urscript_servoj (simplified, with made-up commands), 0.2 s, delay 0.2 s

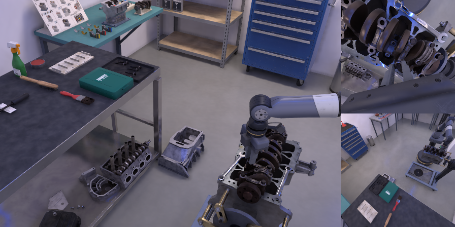R joints -18 52 48 0 80 -28, 627 185 1018, 0 -1 -100, -72 69 0, 22. Torso joints 530. Base. Camera 482 1103 1864, 37 -71 -60, -88 -47 2
servoj([-0.3164, 0.9151, 0.8325, -0.0043, 1.3989, -0.4879])
rq_move(204)
set_torso([0.530])
set_base([0.000, 0.000, 0.0000])

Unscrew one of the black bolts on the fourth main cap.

servoj([-0.3154, 0.9141, 0.8337, -0.0011, 1.3959, 0.3910])
